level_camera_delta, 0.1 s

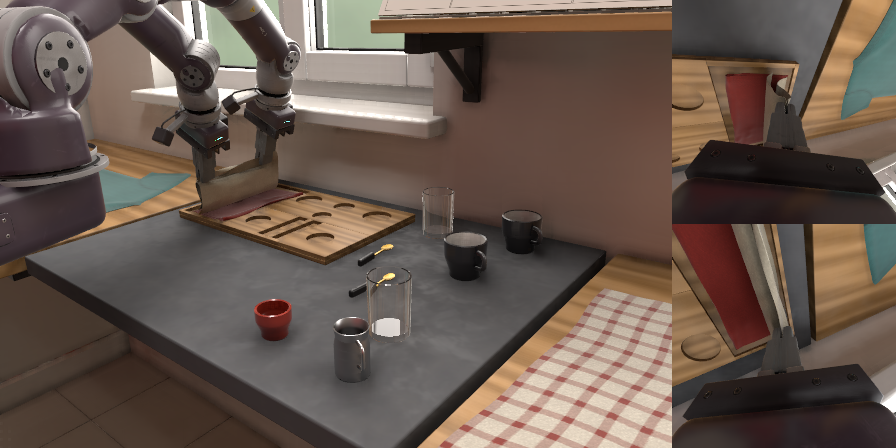R -157 273 1168, -23 92 32, -69 -38 62, 2. L -254 274 1059, -13 90 41, -69 -38 61, 2. Base. Camera 1161, -1 34 94, 100 4 0

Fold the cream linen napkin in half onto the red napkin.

R488486511500500499502 L487486510499499499498 B500500500
